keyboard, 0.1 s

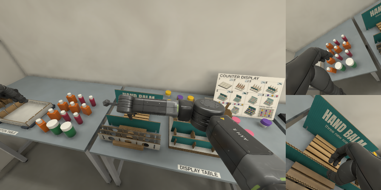R -62 506 432, 0 100 0, 19 0 98, 17, tips 15 31 124, 23 63 125, 6 63 125, -10 40 66, -22 39 59. L -448 275 254, 0 100 0, 6 0 -100, 96, tips 15 12 123, 21 -106 124, 4 -106 125, -13 -107 122, -28 -104 102. Base. Head -3 39. Camera 1490, 0 62 78, 100 0 0

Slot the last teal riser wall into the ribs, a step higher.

R> f6
